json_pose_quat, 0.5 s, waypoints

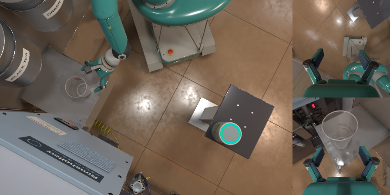R 360 -545 99, 19 -74 -64, -97 -25 0, 96. L 534 318 261, 0 0 -100, 0 -100 0, 96. Camera 585 -348 1228, -7 1 -100, 29 96 -1
{"right": {"position": [0.360, -0.545, 0.099], "rotation": [0.259, 0.718, -0.553, 0.333], "gripper": 0.096}, "left": {"position": [0.534, 0.318, 0.261], "rotation": [0.000, 1.000, 0.000, 0.000], "gripper": 0.096}}

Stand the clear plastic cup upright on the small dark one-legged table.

{"right": {"position": [0.377, -0.608, 0.092], "rotation": [0.258, 0.719, -0.553, 0.334]}}
